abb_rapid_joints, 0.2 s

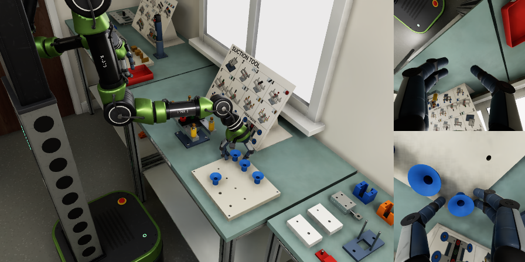R joints 22 -2 90 -22 -54 -145, 463 -415 37, -1 0 -100, -64 77 1, 52, tips 0 -35 145, 12 34 147, -12 34 146. L joints -36 -34 137 -46 -83 -97, 318 164 188, 26 -6 -96, 68 72 14, 42, tips 0 30 145, 12 -29 146, -12 -29 146. Torso joints 763. Base. Camera -213 -1152 970, 43 64 -63, 83 -56 -1
T_ROB_R: MoveAbsJ [22.5,-1.9,90.2,-21.6,-54.0,-145.3], vmax, fine, tool0;
T_ROB_R: g_MoveTo 51.9;
T_ROB_R: Set_thumb [0.0,-35.1,145.4];
T_ROB_R: Set_index [11.5,33.7,146.6];
T_ROB_R: Set_middle [-11.5,33.9,146.5];
T_ROB_L: MoveAbsJ [-35.6,-34.2,137.2,-45.7,-83.0,-96.7], vmax, fine, tool0;
T_ROB_L: g_MoveTo 41.6;
T_ROB_L: Set_thumb [0.0,30.1,145.4];
T_ROB_L: Set_index [11.5,-28.6,146.4];
T_ROB_L: Set_middle [-11.5,-28.6,146.4];
Set_torso [762.7];
Set_base [0.0,0.0,0.0];

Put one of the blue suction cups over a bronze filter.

T_ROB_R: g_MoveTo 31.5;
T_ROB_R: Set_thumb [0.0,-23.1,145.4];
T_ROB_R: Set_index [11.5,21.7,146.5];
T_ROB_R: Set_middle [-11.5,21.9,146.5];
T_ROB_L: g_MoveTo 42.0;
T_ROB_L: Set_thumb [0.0,29.8,145.4];
T_ROB_L: Set_index [11.5,-28.1,146.3];
T_ROB_L: Set_middle [-11.5,-28.0,146.3];
